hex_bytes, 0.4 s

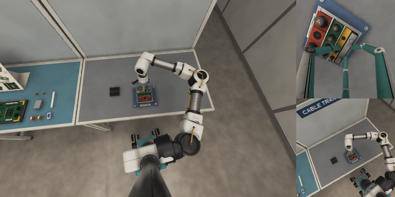R -42 869 439, 0 100 0, -11 0 99, 34, tips 0 -23 199, 21 12 199, -20 12 199. Base. Camera 944, 0 93 36, 100 0 0

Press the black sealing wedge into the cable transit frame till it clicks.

7F77FF500800800800A5580079F8018068038147DF80C804800800800
